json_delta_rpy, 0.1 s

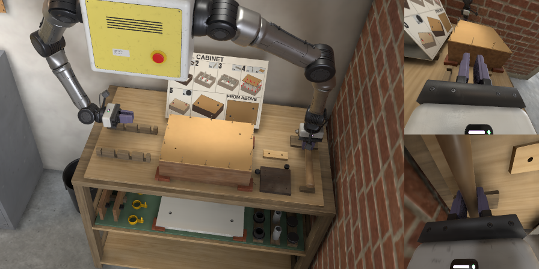R 183 -643 68, 0 -5 -100, 0 100 -5, 23. L 133 104 157, 1 -100 4, -100 -1 2, 13. Base. Camera -1106 -267 1416, 69 4 -73, 11 -99 5

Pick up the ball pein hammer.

{"right": {"position": {"x": -0.6, "y": 3.8, "z": 14.9}, "grip": 0.00}}
